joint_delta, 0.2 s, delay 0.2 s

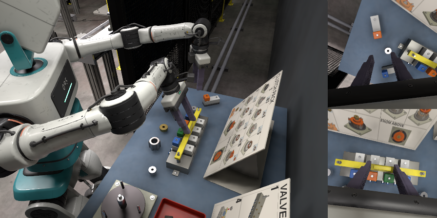R joints 105 0 -108 78 85 -82 -74, 551 1 968, 37 -20 -91, -47 -88 0, 62. L joints 90 19 -72 44 -103 103 31, 626 221 998, 0 0 -100, 12 -99 0, 48. Torso joints 367. Base. Camera 422 -597 1606, 4 74 -67, 99 -9 -4

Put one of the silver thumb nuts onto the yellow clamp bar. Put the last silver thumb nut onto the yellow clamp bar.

R548611543640567466566486 L500500500500500500500500 B500500500
